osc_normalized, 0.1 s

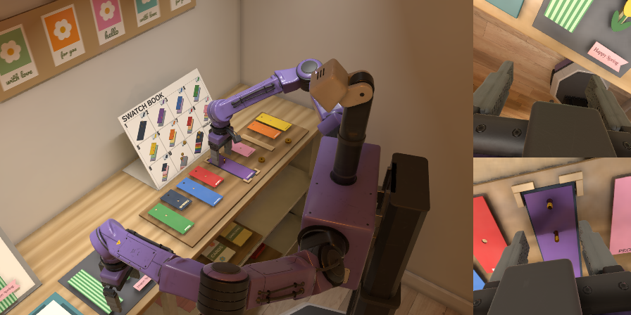R 498 -335 48, 0 0 -100, -34 -94 0, 66. L 544 339 123, 0 0 -100, 0 -100 0, 94. Camera 69 904 1150, 22 -73 -65, -96 -28 0

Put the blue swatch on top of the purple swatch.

[0.044, 0.126, 0.010, 0.000, 0.000, 0.000, -0.46, 0.000, 0.000, 0.000, 0.000, 0.000, 0.000, -1.00]
